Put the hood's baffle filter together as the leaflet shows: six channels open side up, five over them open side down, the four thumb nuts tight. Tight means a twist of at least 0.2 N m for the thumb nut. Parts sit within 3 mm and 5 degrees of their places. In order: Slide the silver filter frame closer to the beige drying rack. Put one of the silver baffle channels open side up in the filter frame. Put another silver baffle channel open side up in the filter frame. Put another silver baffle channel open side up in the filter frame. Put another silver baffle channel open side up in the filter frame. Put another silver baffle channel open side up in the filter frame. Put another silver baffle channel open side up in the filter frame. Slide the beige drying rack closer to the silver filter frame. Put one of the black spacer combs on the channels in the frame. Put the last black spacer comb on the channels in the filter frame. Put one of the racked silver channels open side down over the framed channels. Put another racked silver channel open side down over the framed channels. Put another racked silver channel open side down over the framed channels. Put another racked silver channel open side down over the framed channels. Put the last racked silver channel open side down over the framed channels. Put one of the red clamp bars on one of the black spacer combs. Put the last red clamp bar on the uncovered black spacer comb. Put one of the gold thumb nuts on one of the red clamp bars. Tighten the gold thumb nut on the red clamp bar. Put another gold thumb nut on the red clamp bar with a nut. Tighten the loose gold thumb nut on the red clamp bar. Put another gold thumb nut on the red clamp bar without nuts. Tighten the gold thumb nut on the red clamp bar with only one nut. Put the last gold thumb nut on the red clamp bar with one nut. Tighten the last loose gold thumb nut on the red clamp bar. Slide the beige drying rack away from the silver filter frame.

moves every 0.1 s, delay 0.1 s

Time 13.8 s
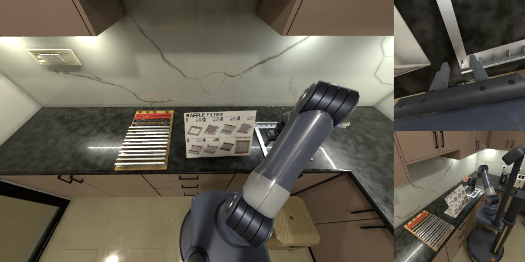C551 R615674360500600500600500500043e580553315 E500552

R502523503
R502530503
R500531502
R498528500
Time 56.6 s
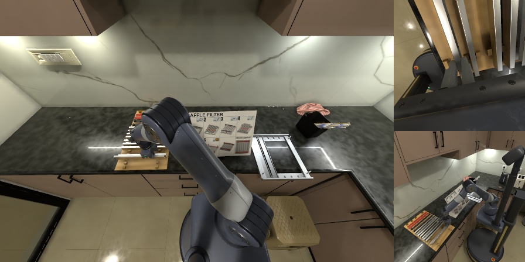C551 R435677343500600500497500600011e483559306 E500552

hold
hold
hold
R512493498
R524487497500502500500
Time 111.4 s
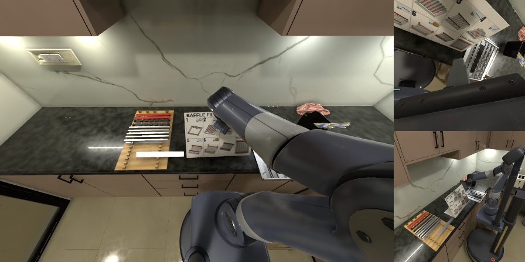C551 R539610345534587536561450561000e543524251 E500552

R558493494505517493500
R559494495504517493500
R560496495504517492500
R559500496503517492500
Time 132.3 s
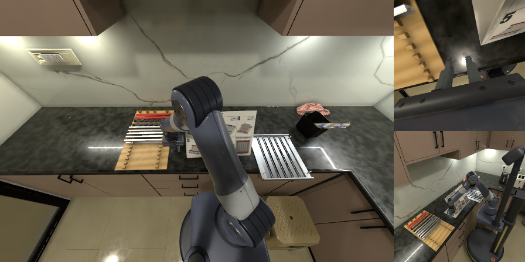C551 R467673351501600500600499503027e500548310 E500552

R451512505
R457514505
R469512503
R481509501
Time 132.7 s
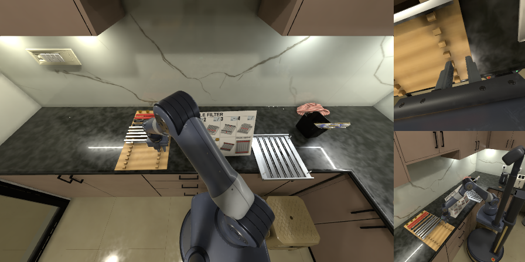C551 R447678353501600500600499503027e487560312 E500552

R491504500
hold
R501499500
hold
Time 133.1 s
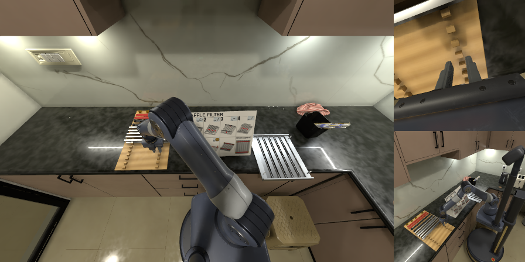C551 R439681354501600500600499503027e484564313 E500552

hold
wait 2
R502499500
hold
hold
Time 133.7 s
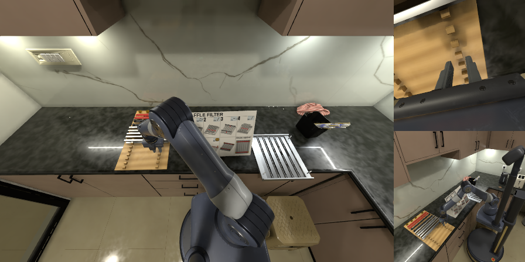C551 R440681354501600500600499503027e484564313 E500552

R501499499
hold
R501503499
R500510499
R500516499
R501519500
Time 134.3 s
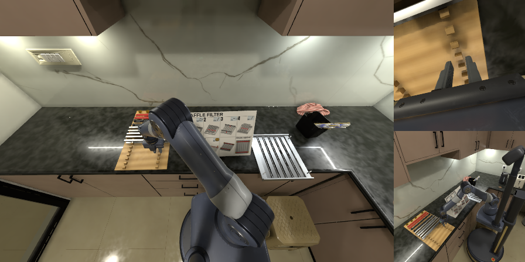C551 R440685354501600500600499503027e484565313 E500552

R501517500
R501514500
R501509500
hold
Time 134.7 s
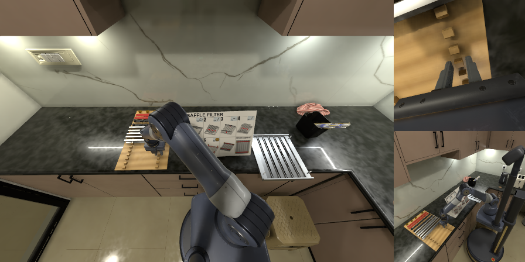C551 R440692354501600500600499503027e481570315 E500552

hold
R500499499500500501473
hold
hold
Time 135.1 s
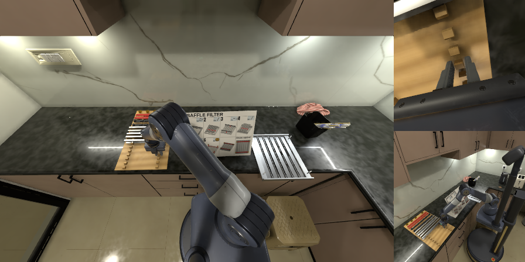C551 R439692354500600500600500503020e481571316 E500552

hold
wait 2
R504498494
R507498488
R512498479
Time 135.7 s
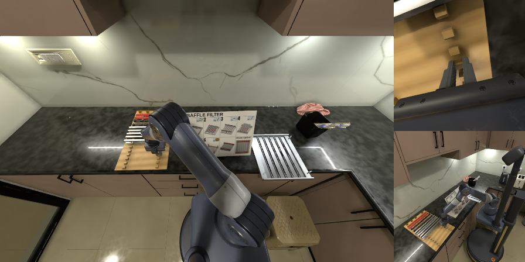C551 R440692354500600500600500503016e482570315 E500552

R515498473
R516498471
R516497471
R516497471
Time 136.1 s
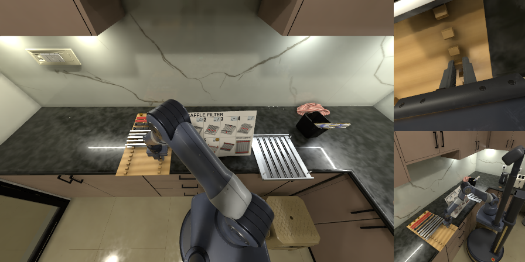C551 R445692344499600501600501503016e483565312 E500552

R515497471
R514498472
R513499472
R515499473
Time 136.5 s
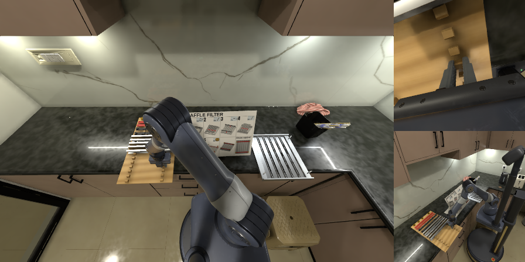C551 R451692333499600501600501503016e483559307 E500552

R516499475
R512499481
R507499488
R504499493
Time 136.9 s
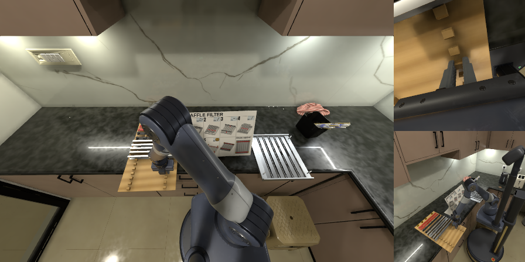C551 R456692323499600501600501503016e484556303 E500552

hold
hold
hold
R502499498499500499515
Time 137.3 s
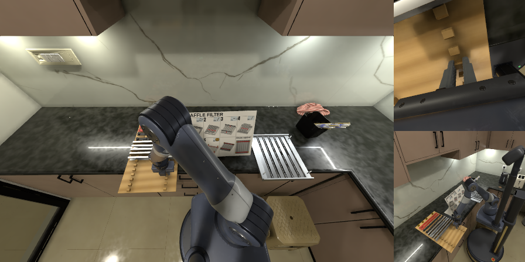C551 R457692322500600501600500503016e484556302 E500552

R502499498499500499511
hold
R500499500
R500496500
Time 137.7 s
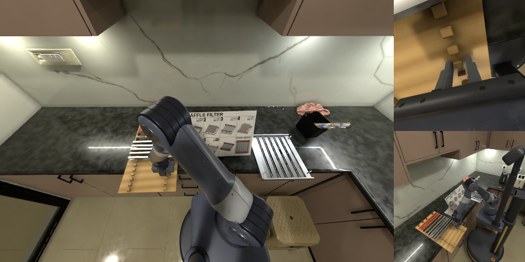C551 R457692322500600500600500503027e483556303 E500552

R501490500
R501482499
R501475500
R501476500
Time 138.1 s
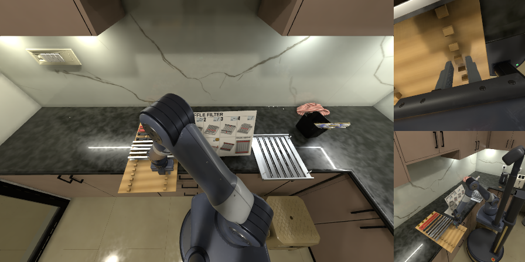C551 R457687322500600500600500503027e486553301 E500552

R501483500
R500490499
hold
R501499500
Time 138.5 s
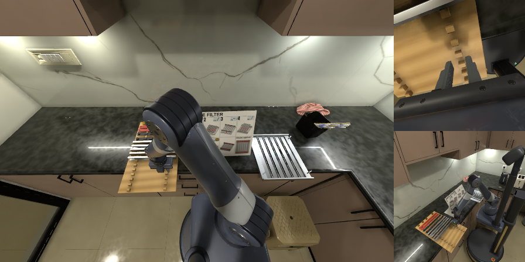C551 R457680322500600500600500503027e490547298 E500552

hold
hold
R500496506500496500500
R499492513500492500500
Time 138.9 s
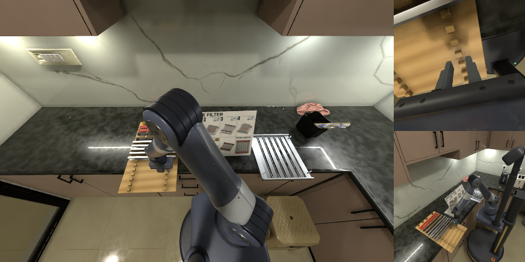C551 R457680322501600500600499504027e490547298 E500552

R499490520500487501500
R500490524500483500500
R499492527500481500500
R499494528500480500500
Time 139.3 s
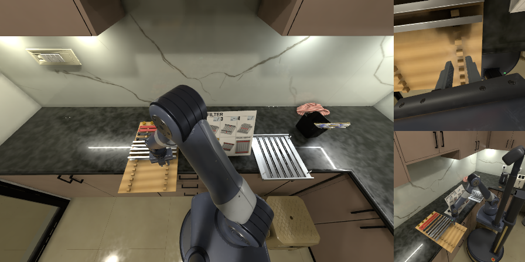C551 R456677330500600500598500522027e492547301 E500552

R500496528501481500500
R499497528501481500500
R499498528500481500500
R499498528500481500500
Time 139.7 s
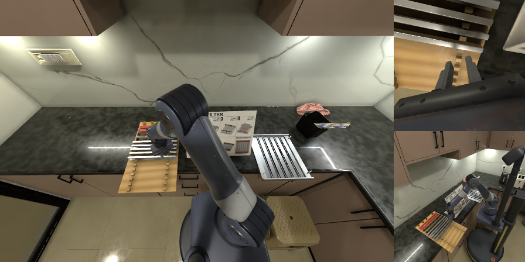C551 R455675344500600500585500553027e493550306 E500552

R499498527500481500500
R499499527500481500500
R498501526501481501500
R498501526501481500500
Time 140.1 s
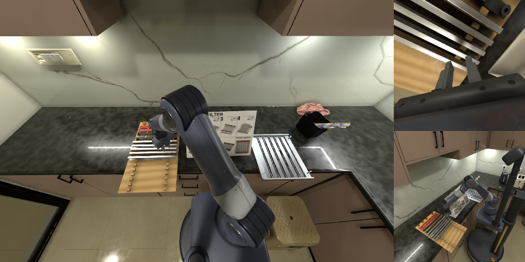C551 R454674356500600500566500575027e494554312 E500552

R498501526500481500500
R498503527500481500500
R499504528500481500500
R499504527501481500500
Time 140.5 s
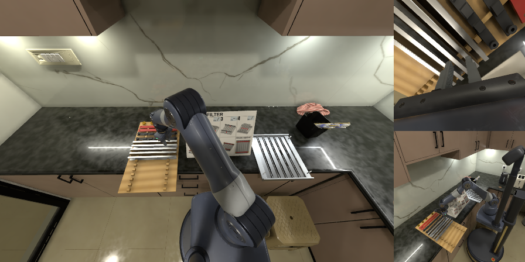C551 R453676367500600500545500589027e493560318 E500552

R499504527501481501500
R499505527500481500500
R499508526500482500500
R499510524501483500500
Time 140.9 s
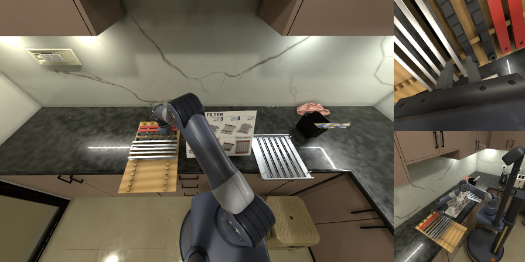C551 R452678379500600500517500599027e493569325 E500552

R499509518501487500500
R500506511500492500500
R501503504
hold
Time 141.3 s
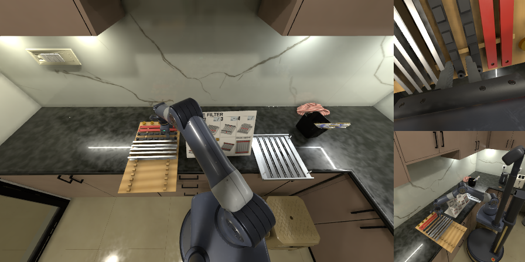C551 R452682387501600500497500600027e492577329 E500552

R501499499
hold
R501499499
R502499494
R503499489
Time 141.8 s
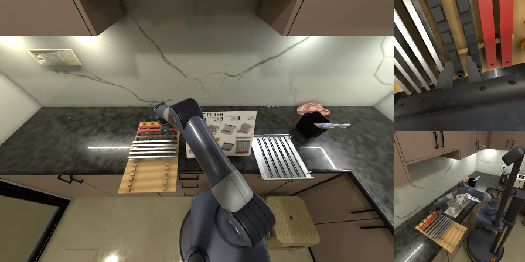C551 R452682387500600500497500600027e492577330 E500552

R502498491
R501499496
hold
hold
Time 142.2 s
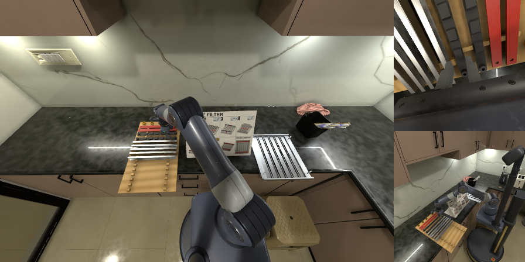C551 R452682385500600500497500600027e492575328 E500552

R497507499
R493514499
R494516499
R497511499
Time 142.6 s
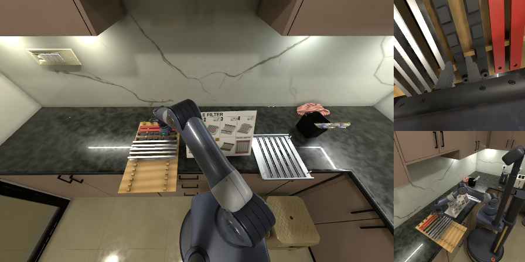C551 R451686385501600500497500600027e491578329 E500552

R500506498
hold
hold
R501499499500499501473
